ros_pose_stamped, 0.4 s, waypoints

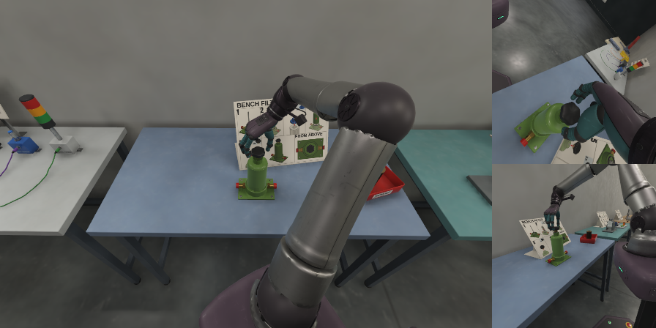R 477 -177 224, 1 0 -100, 16 99 0, 61, tips 15 9 124, 24 85 125, 6 85 125, -10 40 66, -21 39 60. Base. Camera 12 115 743, 60 -32 -73, -47 -88 0
pose: {position: {x: 0.4770, y: -0.1766, z: 0.2245}, orientation: {x: 0.079, y: 0.997, z: 0.002, w: 0.006}}
gripper: {position: 0.0607}
thumb: {thumb_x: 0.0148, thumb_y: 0.0089, thumb_z: 0.1242}
index: {index_x: 0.0237, index_y: 0.0846, index_z: 0.1253}
middle: {middle_x: 0.0064, middle_y: 0.0847, middle_z: 0.1253}
ring: {ring_x: -0.0097, ring_y: 0.0400, ring_z: 0.0662}
little: {little_x: -0.0215, little_y: 0.0388, little_z: 0.0597}
base: {forward: 0.0000, left: 0.0000, turn_left: 0.000}

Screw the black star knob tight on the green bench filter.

pose: {position: {x: 0.4758, y: -0.1780, z: 0.2223}, orientation: {x: -0.291, y: 0.957, z: 0.003, w: 0.000}}
gripper: {position: 0.0421}
thumb: {thumb_x: 0.0149, thumb_y: 0.0188, thumb_z: 0.1242}
index: {index_x: 0.0237, index_y: 0.0797, index_z: 0.1253}
middle: {middle_x: 0.0063, middle_y: 0.0798, middle_z: 0.1253}
ring: {ring_x: -0.0097, ring_y: 0.0400, ring_z: 0.0652}
little: {little_x: -0.0214, little_y: 0.0388, little_z: 0.0587}
base: {forward: 0.0000, left: 0.0001, turn_left: 0.000}
